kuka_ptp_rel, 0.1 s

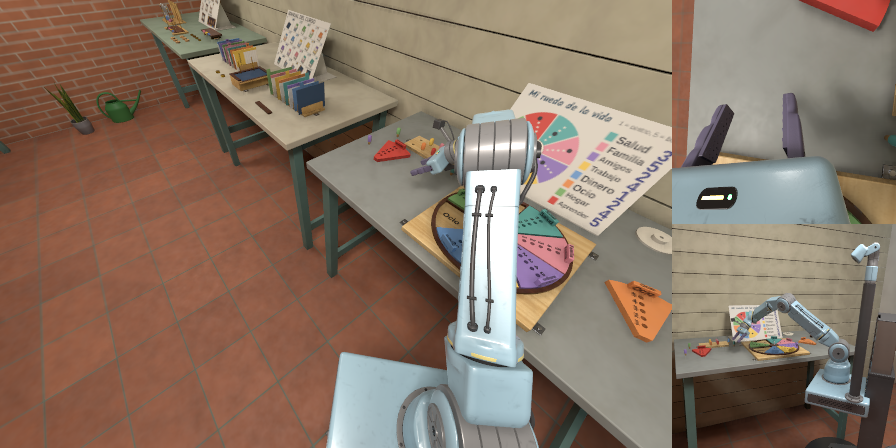R joints -6 49 -26 76 53 79 48, 736 31 953, 35 64 -68, 87 -49 -1, 58. Torso joints 463. Base. Camera 17 197 1447, 64 11 -76, 16 -99 0

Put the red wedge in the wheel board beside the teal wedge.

PTP_REL {A1 -2.72, A2 1.46, A3 -2.37, A4 -2.20, A5 4.19, A6 -5.60, A7 8.08}
